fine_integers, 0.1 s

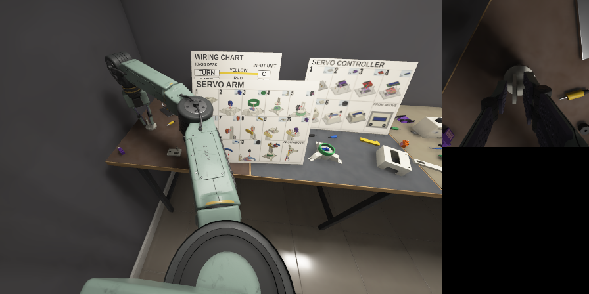R 758 413 44, 0 0 -100, 56 -83 0, 22. Base. Camera 234 8 482, 66 7 -75, 10 -99 0
75814,41290,4374,-30030,-9113,31,2193,0,0,0

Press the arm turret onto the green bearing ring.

75812,41292,4387,-30029,-9116,34,0,-3,-11,-1
